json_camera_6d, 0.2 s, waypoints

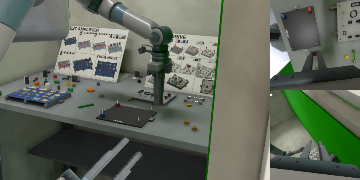R -12 130 696, 65 -62 44, 69 73 2, 30. L 93 44 1284, -1 95 31, 47 -27 84, 17. Base. Camera 512, 1 -95 -31
{"right": {"position": [-0.012, 0.130, 0.696], "rotation": [0.329, -0.289, -0.899, 0.688, 0.725, 0.019], "gripper": 0.030}, "left": {"position": [0.093, 0.044, 1.284], "rotation": [-0.881, -0.155, 0.447, 0.473, -0.272, 0.838], "gripper": 0.017}, "base": [0.000, 0.000, 0.000]}

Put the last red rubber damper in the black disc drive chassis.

{"right": {"position": [-0.012, 0.130, 0.695], "rotation": [0.326, -0.287, -0.901, 0.693, 0.721, 0.021], "gripper": 0.030}, "left": {"position": [0.079, 0.045, 1.307], "rotation": [-0.886, -0.154, 0.437, 0.463, -0.272, 0.843], "gripper": 0.000}, "base": [0.000, -0.001, 0.000]}
